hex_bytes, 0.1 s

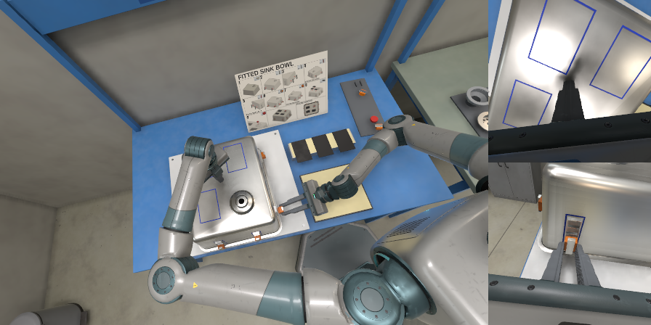R 37 961 194, -81 55 -18, -22 0 98, 23. L -208 832 295, 0 100 0, 70 0 71, 0. Base. Camera 1018, -12 91 39, 99 13 0

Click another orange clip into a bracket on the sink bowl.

8137FB816800800800FFF800800800800800800FFF800800800
